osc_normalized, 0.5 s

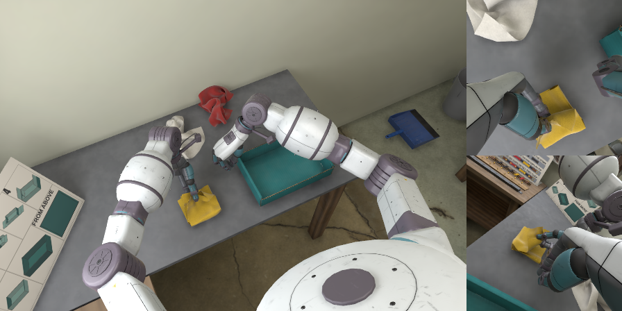R 709 -150 854, 0 -1 -100, 10 99 -1, 0, tips 21 51 153, 30 66 155, 6 63 154. L 697 4 792, -82 7 -57, -56 5 82, 0, tips 21 -47 154, 30 -65 155, 6 -61 154. Base. Camera 112 144 2007, 46 -24 -85, -51 -86 -4

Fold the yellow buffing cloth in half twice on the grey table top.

[0.000, 0.000, 0.000, 0.000, 0.000, 0.000, 1.00, 0.000, 0.000, 0.000, 0.000, 0.000, 0.000, 0.000, 0.000, 0.000, 0.010, 0.007, -0.001, 0.011, 0.152, -0.004, 1.00, 0.000, 0.000, 0.000, 0.000, 0.000, 0.000, 0.000, 0.000, 0.000, 0.000, 0.000, 0.000]
